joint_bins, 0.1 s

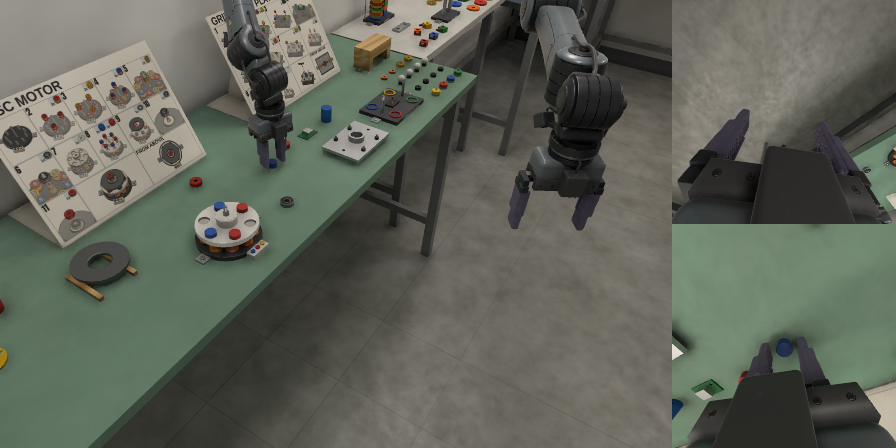R joints -37 35 -17 96 -22 -46 13, 115 -320 25, 0 0 -100, 63 -78 0, 38. L joints 25 -4 -8 69 3 -94 6, 570 169 228, 0 0 -100, 0 -100 0, 94. Torso joints 693. Base. Camera 1244 -185 788, -76 2 -65, 0 100 3

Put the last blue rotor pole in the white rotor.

128 128 127 127 129 128 127 102 128 128 128 128 128 128 128 255 128 128 128 128
